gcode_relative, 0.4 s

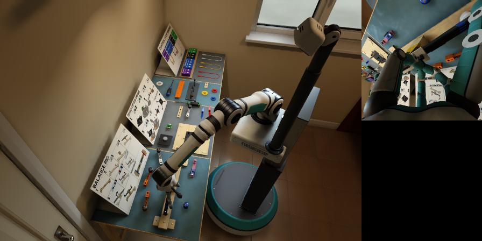R 342 565 157, 9 -32 -94, 94 35 -2, 1, tips 0 -7 128, 112 -36 130, 6 7 130, -6 7 130, -106 -35 135. Base. Camera -18 1058 1378, 33 -56 -76, -86 -52 1

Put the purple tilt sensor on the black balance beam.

G91 G1 X2.7 Y-0.9 Z-4.1 A0.0 B0.0 C0.0 S0.0
